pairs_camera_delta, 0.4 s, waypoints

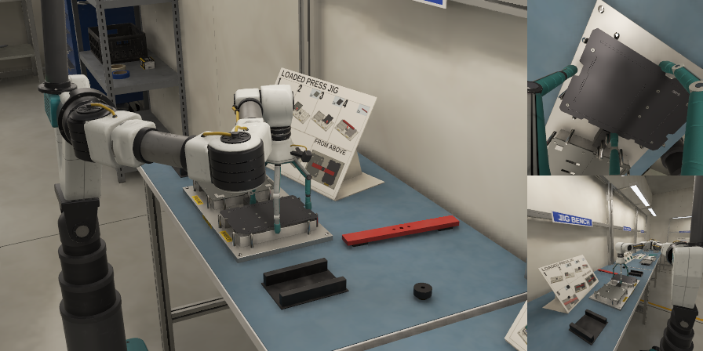R 43 93 1762, 4 91 40, -92 18 -34, 153, tips 0 -75 202, 75 41 200, -77 43 200. Base. Camera 1693, -3 -92 -40

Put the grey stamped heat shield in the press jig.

position x=+0 y=+8 z=+4 grip=-15 thumb thumb_x=+0 thumb_y=+4 thumb_z=+1 index index_x=-27 index_y=-5 index_z=+4 middle middle_x=+26 middle_y=-5 middle_z=+4 | base forward=+0 left=+0 turn_left=+0.0
